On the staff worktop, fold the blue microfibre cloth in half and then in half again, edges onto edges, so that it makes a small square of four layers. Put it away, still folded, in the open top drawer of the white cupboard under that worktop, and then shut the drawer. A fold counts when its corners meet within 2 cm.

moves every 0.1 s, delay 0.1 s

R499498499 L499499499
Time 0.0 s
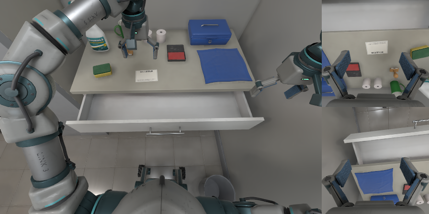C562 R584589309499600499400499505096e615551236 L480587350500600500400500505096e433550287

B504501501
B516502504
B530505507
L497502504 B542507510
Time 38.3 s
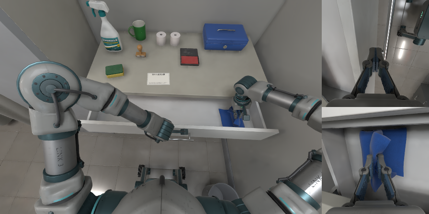C561 R605663325526595482404527505007e622580267 L501664302501597524495524403000e443555291

R487513501e495509513
R473519501e489508520
R472519501
R482511500
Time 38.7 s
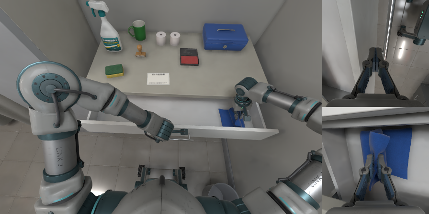C562 R599669325527595481404528505007e618582273 L500664302501597524495524403000e443554291

hold
hold
hold
hold
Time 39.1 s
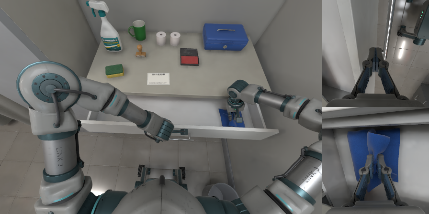C562 R597671325527595481404528505007e618582274 L501664302501597524495524403000e443554291

hold
R507481499
R515464498
R523459497
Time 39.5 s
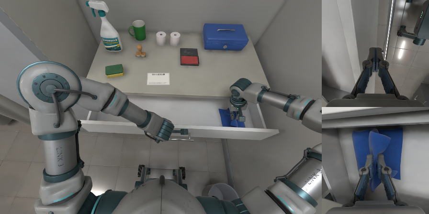C562 R600664325526595482404528505007e620579269 L501664301501597524495524403000e443554291

R529464496
R535474497
R538487497
R535501497
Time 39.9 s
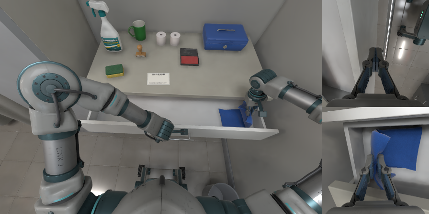C562 R615653325526595482404527505007e625578261 L501664302501597524495524403000e443555291

R526511497
R502511499
R477505501
R464506502e490500517
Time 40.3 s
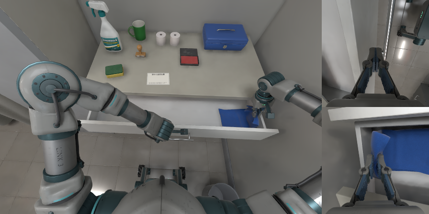C562 R617658324526595481404527505007e624580262 L500664302501597524495524403000e442555291

R461511501
R463517501
R467520501
R472521500
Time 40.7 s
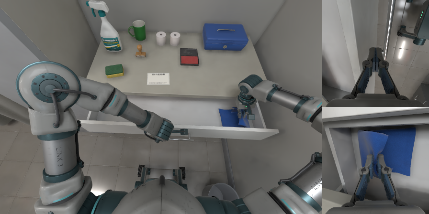C562 R602665325527594481404528505007e620580270 L501664302501597524495524403000e443554291

R477518500
R487510500
R496502499
hold
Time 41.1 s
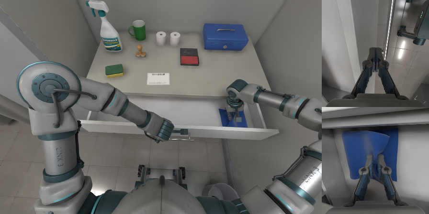C562 R596671325527594481404528505007e617582274 L501664301501597524495524403000e443554291

hold
R499498499
hold
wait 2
R492502500
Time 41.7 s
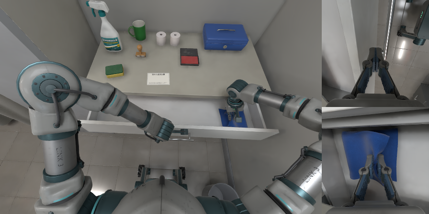C562 R596671325526595481404528505007e617582274 L501664301501597524495524403000e443554291

R486507500
R488511500
R492512500
R496507499
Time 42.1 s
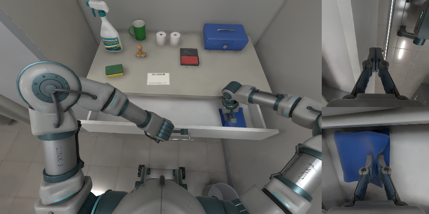C562 R591676326527594481404528505007e614583278 L501664301501597524495524403000e443554291

hold
hold
hold
R495500499
R491501500500500500521
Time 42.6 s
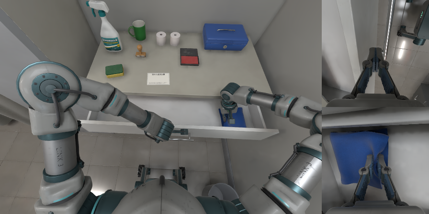C562 R591677326527595481404528505007e614583278 L501664301501597524495524403000e443554291

R488500500
R487500500500500500540
R487501499500500500531
R488499499500500500518
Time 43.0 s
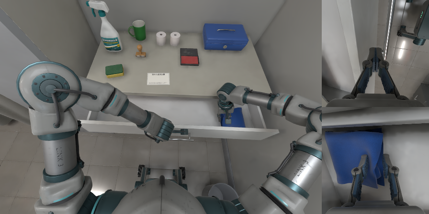C562 R586678326527594481404528505048e611583281 L501664301501597524495524403000e443554291

R491487499
R496473499501500501500
R501462499501500504500
R506457498500500507500
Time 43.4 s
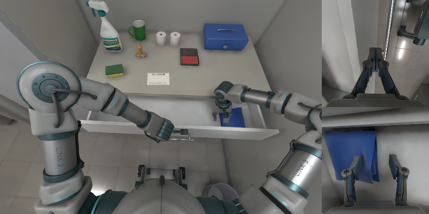C562 R584670326525595482404527505056e612579277 L501664301501597524495524403000e443554291

R512457498500500508500e518495477
R518460498500500508503e518498477
R523463497500501508500e517501478
R527465497500501508500
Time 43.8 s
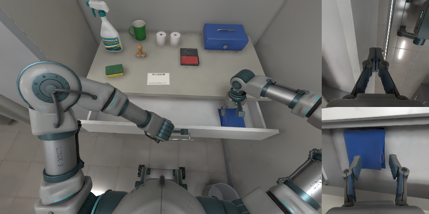C562 R590653326513598483401514505059e621577266 L501664301501597524495524403000e443555291

R530467497500500507500
R532470497500500507500
R533472497499500507500
R532475497499500507500
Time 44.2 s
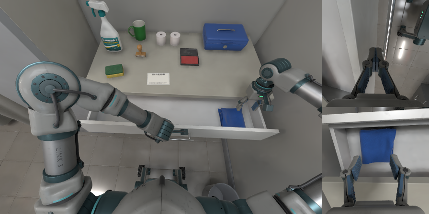C562 R604639325501599483400502506059e627578256 L501663301501597524495524403000e443554291

R519485497500500504500
R506495498
hold
hold
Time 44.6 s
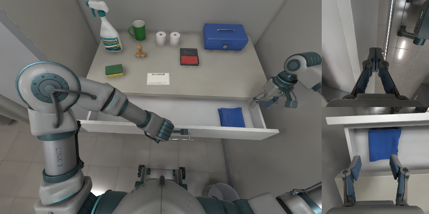C561 R611634324495598483400496505059e628579254 L500663301501597524495524403000e442554291

R481511504502500494497
R465524508503499489493
R461530509504499487500
R463533509504499487497e483497527
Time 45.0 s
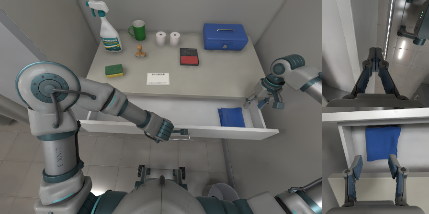C561 R601642327506599485400507505052e623576261 L500663301501597524495524403000e442554291

R467536507504499488500
R471540506505499488496
R478545505505499488500
R486543504505499489500
